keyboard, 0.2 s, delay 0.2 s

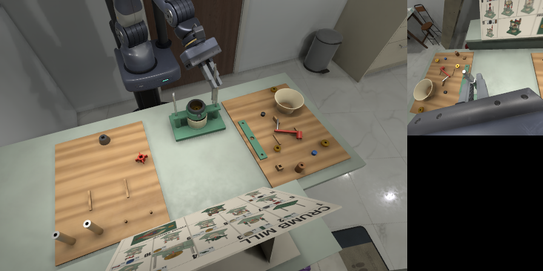R 39 466 523, 48 68 -56, -76 0 -65, 9. Base. Camera 1582, 0 82 58, 100 0 0

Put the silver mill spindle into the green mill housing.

> a19 f14 w17 x4
